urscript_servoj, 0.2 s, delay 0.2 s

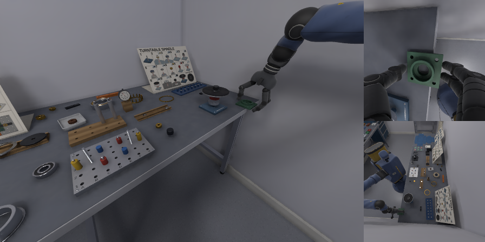R joints 144 56 -131 107 -72 25 -78, 743 -413 18, 21 16 -96, -77 -58 -26, 84, tips 0 -55 177, 15 52 178, -15 52 178. Torso joints 282. Base. Head -3 34. Camera 142 -10 316, 83 -4 -56, -5 -100 0
servoj([2.5148, 0.9759, -2.2893, 1.8668, -1.2543, 0.4422, -1.3686])
rq_move(114)
set_thumb([0.000, -0.055, 0.177])
set_index([0.015, 0.052, 0.178])
set_middle([-0.015, 0.052, 0.178])
set_torso([0.282])
set_base([0.000, 0.000, 0.0000])
set_head([-0.0527, 0.5943])

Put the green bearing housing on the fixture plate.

servoj([2.5182, 0.9587, -2.2959, 1.8543, -1.2846, 0.4673, -1.3901])
rq_move(113)
set_index([0.015, 0.052, 0.179])
set_middle([-0.015, 0.053, 0.178])
set_base([0.000, 0.000, -0.0002])
